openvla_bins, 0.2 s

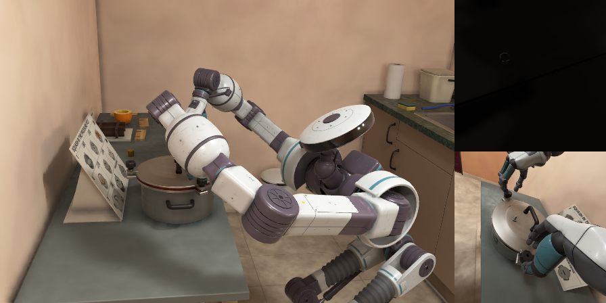R -126 -34 1721, -3 94 34, -50 28 -82, 47, tips 21 24 153, 34 91 155, 9 92 154. L -86 66 1446, -4 93 36, -80 19 -57, 47, tips 22 -24 153, 34 -91 155, 9 -91 154. Base. Camera 762, 4 -94 -34

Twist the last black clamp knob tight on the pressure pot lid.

118 111 112 129 109 120 115 128 127 128 128 130 128 128 130 128 130 118 116 129 106 119 101 128 128 128 128 128 128 128 128 128 128 128 128
